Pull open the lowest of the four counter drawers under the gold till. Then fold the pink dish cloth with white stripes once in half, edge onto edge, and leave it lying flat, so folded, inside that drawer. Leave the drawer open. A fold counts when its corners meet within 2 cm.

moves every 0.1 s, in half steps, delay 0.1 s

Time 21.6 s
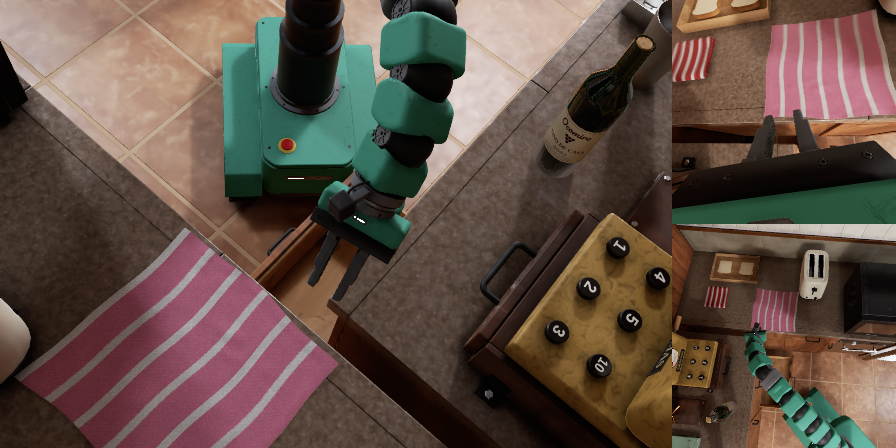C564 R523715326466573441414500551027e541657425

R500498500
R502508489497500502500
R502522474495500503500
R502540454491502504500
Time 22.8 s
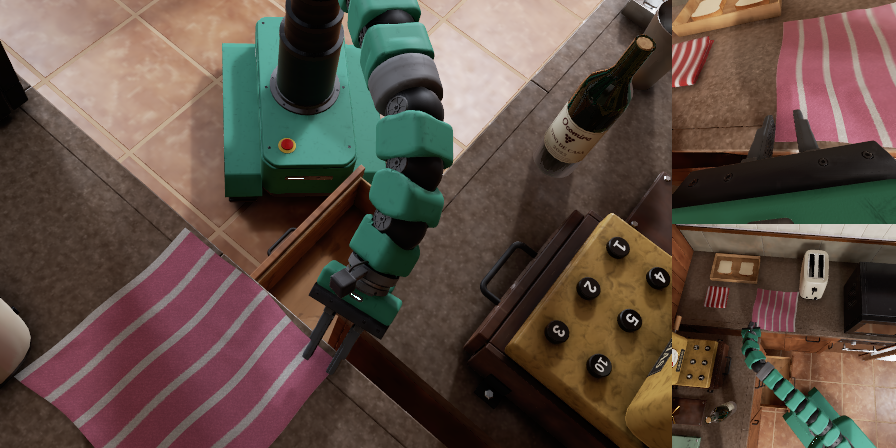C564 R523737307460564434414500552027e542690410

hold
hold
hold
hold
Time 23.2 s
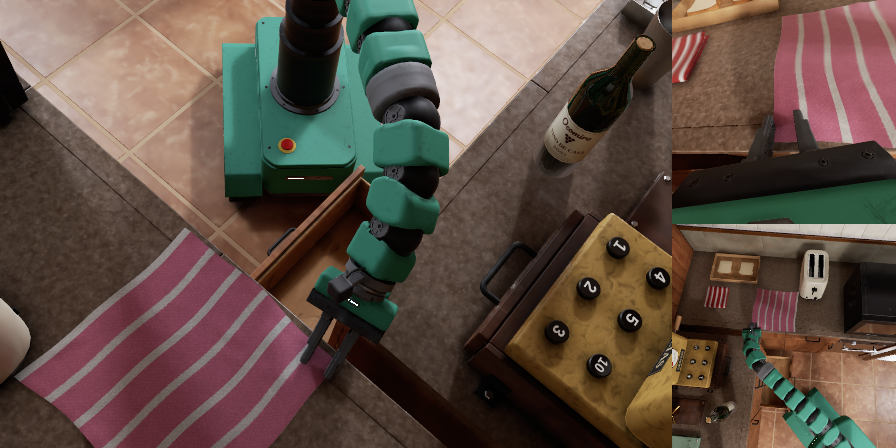C564 R523740307460563434414500552027e542692410

hold
R500494503
hold
hold
hold
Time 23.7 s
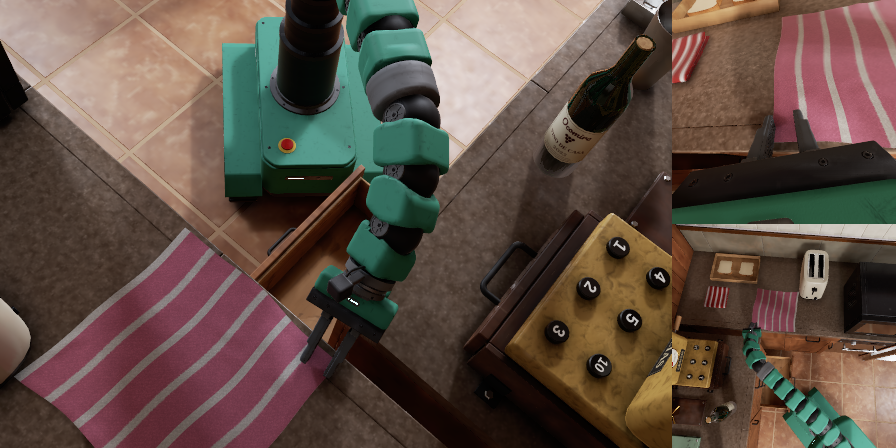C564 R523740307460563434414500552027e542691410

R501498502
R501502502
R501506502
R500506503
R500508503500500500497
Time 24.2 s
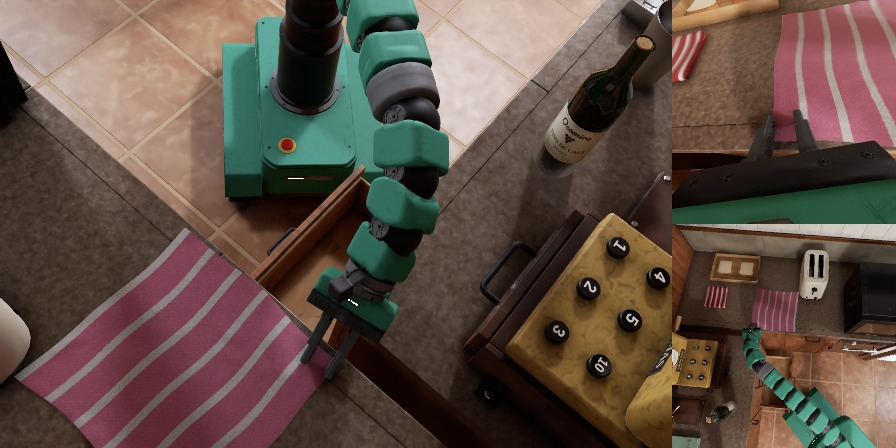C564 R523741307460563433414500552027e542692410

R500496500
hold
R498498501
hold
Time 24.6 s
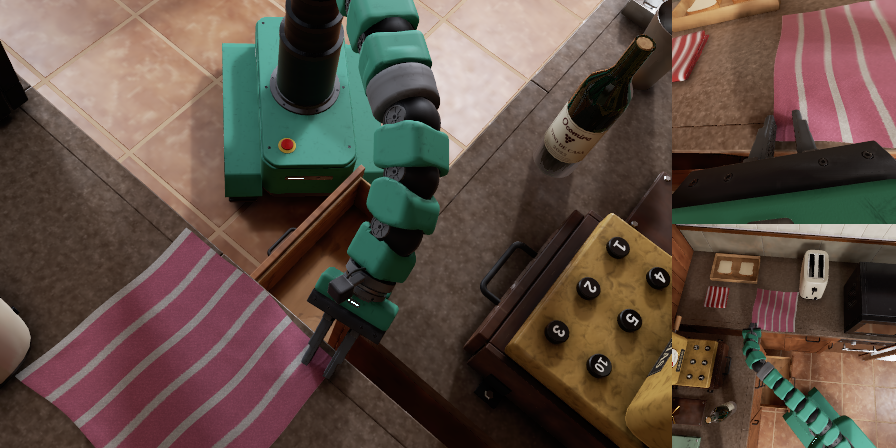C564 R523741307460563433414500552024e542692410

hold
hold
R500498503500500500490
R500498503500500500490
R500500503500500500490
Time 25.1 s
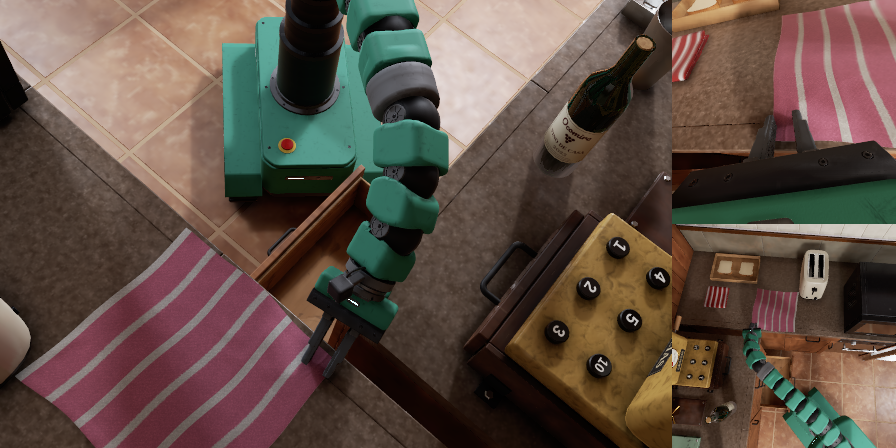C564 R523741307460563433414500552014e542691410

R498500501500500500493
R498502501500500500493
R498502501500500500495
hold
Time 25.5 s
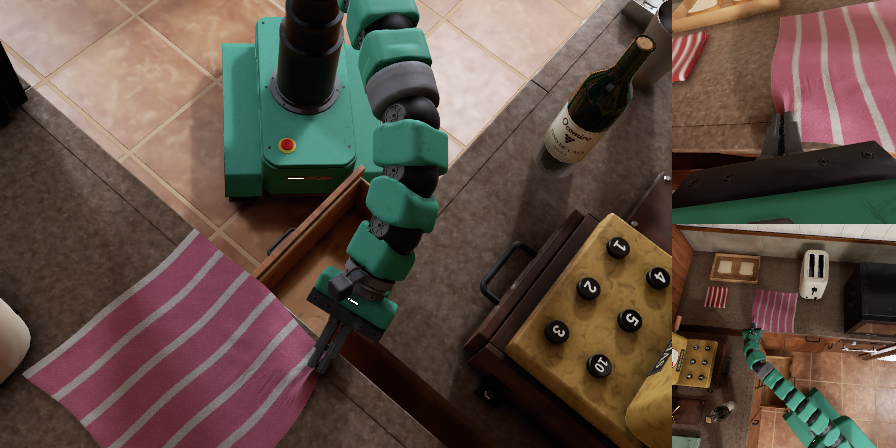C564 R523741307460562433414500552004e542691411

hold
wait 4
R492488496502502499500
R480472492500502497500
R464456494498504497500
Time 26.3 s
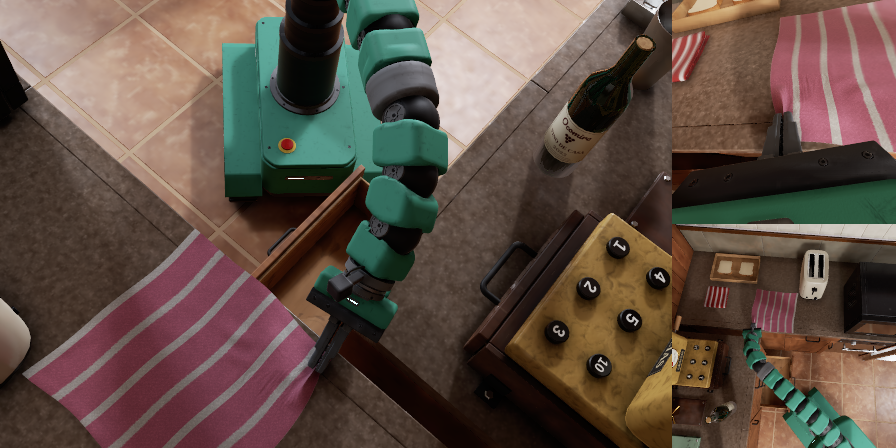C564 R522740307460563433415500552002e542691410

R448448502495508493500
R435450512494512492500
R424452524493514490500
R422466535492514489500
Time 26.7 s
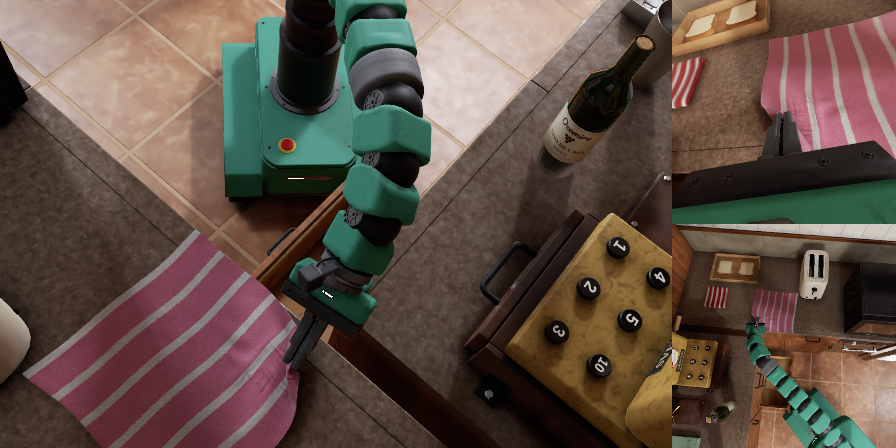C564 R512731307459563434418505557002e536686411

R419470542494516487500
R421480551492516486500
R424486556492518486500
R430498564492518486500
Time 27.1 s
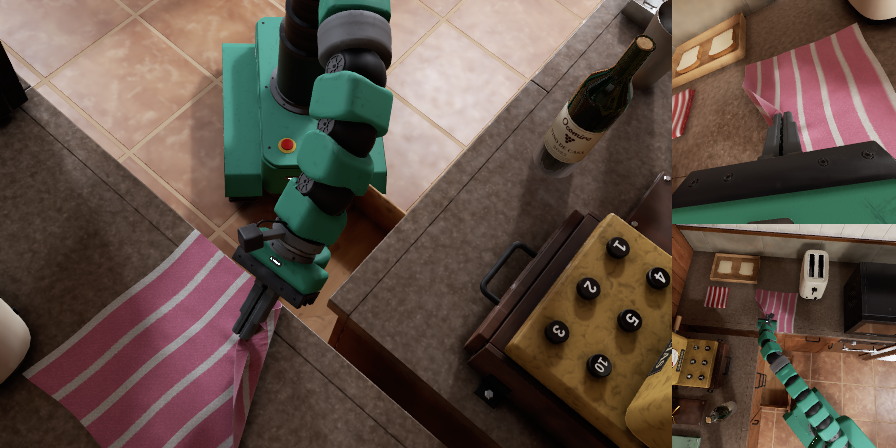C564 R495725315457562435425516565002e526671417

R436508569494518487500
R448516576494516487500
R459522578494514487500
R475526572495512489500
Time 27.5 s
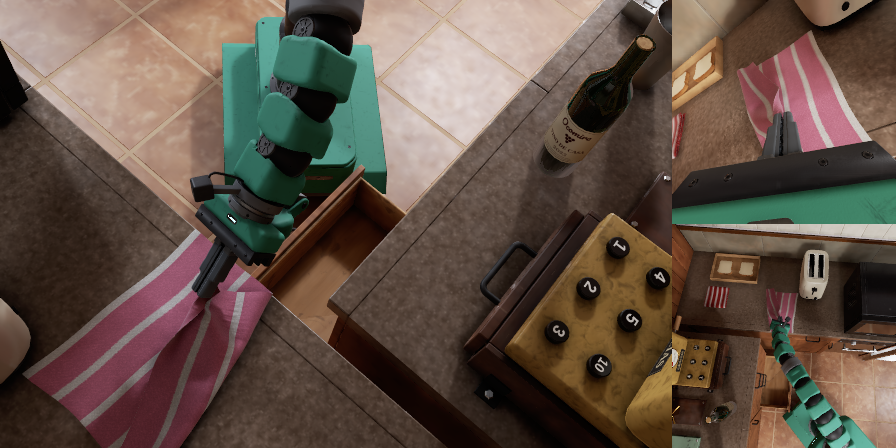C564 R482727330455562436436527572002e520661426

R487526565498510490500
R494524551500508493500
R499512533499506496500
R500508517
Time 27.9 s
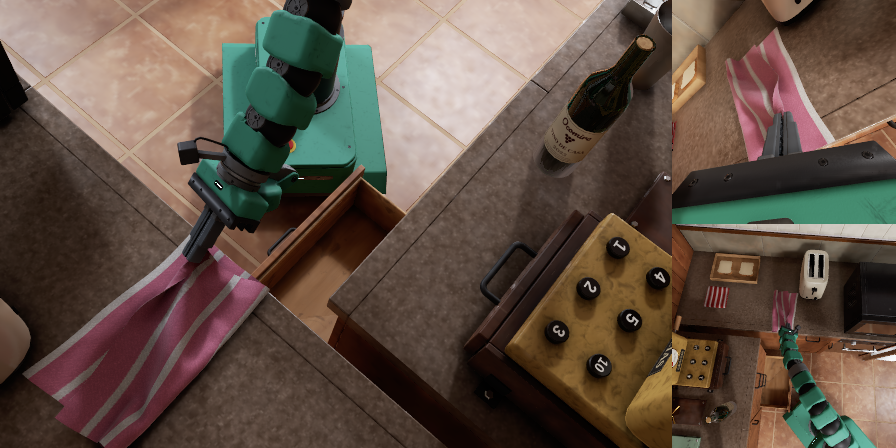C564 R478733343454563437443534575002e520658433

hold
hold
hold
hold
